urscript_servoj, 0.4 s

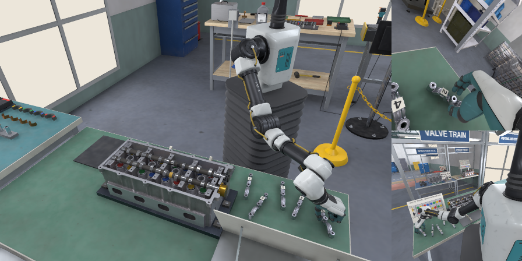R joints 41 8 59 41 -81 -65, 596 -199 18, 2 3 -100, 49 87 4, 29, tips 15 24 124, 24 69 125, 7 69 125, -10 40 66, -22 39 60. Torso joints 365. Base. Camera 937 -900 853, -73 37 -57, 47 88 -3
servoj([0.7122, 0.1343, 1.0219, 0.7183, -1.4099, -1.1415])
rq_move(177)
set_thumb([0.015, 0.024, 0.124])
set_index([0.024, 0.069, 0.125])
set_middle([0.007, 0.069, 0.125])
set_ring([-0.010, 0.040, 0.066])
set_little([-0.022, 0.039, 0.060])
set_torso([0.365])
set_base([0.000, 0.000, 0.0000])

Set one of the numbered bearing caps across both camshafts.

servoj([0.7144, 0.1331, 1.0103, 0.7178, -1.4028, -1.1470])
rq_move(211)
set_thumb([0.015, 0.032, 0.124])
set_index([0.024, 0.062, 0.125])
set_middle([0.007, 0.062, 0.125])
set_little([-0.021, 0.039, 0.059])
set_base([0.000, 0.000, 0.0004])
